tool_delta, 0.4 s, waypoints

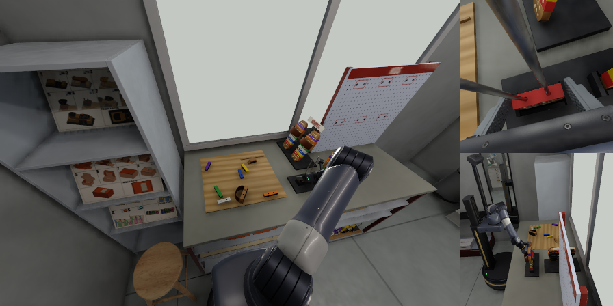R 478 774 608, -13 79 60, 98 0 21, 87. Base. Head -12 43. Camera 843, 0 68 73, 100 0 0

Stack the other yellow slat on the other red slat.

R499500488500500500500
